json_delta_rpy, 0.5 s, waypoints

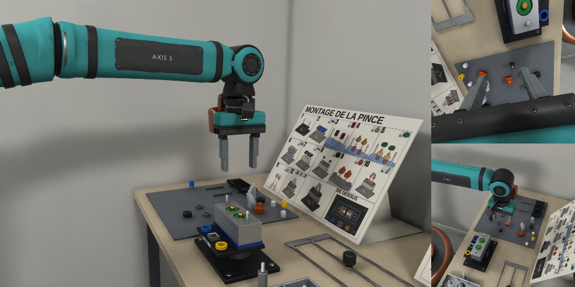R 683 -13 159, -1 0 -100, -98 18 0, 61. Camera 221 -653 364, 52 83 -19, 85 -53 -1

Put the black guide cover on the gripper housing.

{"arm": {"position": {"x": 127.5, "y": 168.2, "z": -54.4}, "rotation": {"roll": 0.3, "pitch": -0.2, "yaw": 0.1}}}
